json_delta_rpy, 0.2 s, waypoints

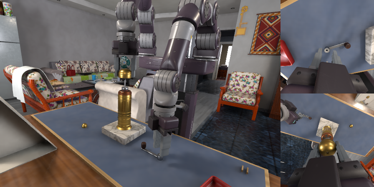R 469 13 275, 0 0 -100, 49 -87 0, 55. L 511 221 54, 0 0 -100, -51 -86 0, 35. Base. Camera 894 413 344, -78 -58 -25, -61 79 5

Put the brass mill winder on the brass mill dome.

{"right": {"position": {"x": 0.2, "y": -0.3, "z": -25.3}, "rotation": {"roll": 0.0, "pitch": -0.1, "yaw": 0.0}, "grip": 0.53}, "left": {"position": {"x": -0.5, "y": 0.6, "z": -10.7}, "rotation": {"roll": 0.0, "pitch": -0.1, "yaw": 0.0}}, "base": {"forward": 0.0, "left": -0.1, "turn_left": 0.0}}
